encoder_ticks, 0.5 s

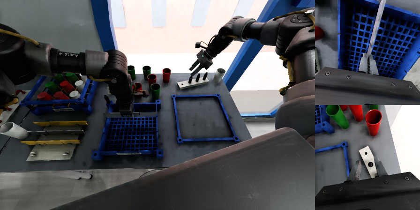R joints 103 47 -126 67 -45 41 -132, 629 -404 969, 13 49 -86, 97 -26 0, 38. L joints 100 0 -110 101 -68 6 -95, 455 12 934, 0 0 -100, -96 27 0, 3. Torso joints 762. Base. Head -17 54. Camera 120 -22 1448, 56 -17 -81, -29 -96 0
3217,2582,610,2813,1538,2514,544,38,3184,2050,792,3196,1270,2113,963,3,762,0,0,2048,1853,2666

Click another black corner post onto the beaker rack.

3195,2576,603,2785,1550,2524,529,38,3185,2050,793,3195,1269,2114,962,0,762,0,0,2048,1853,2666
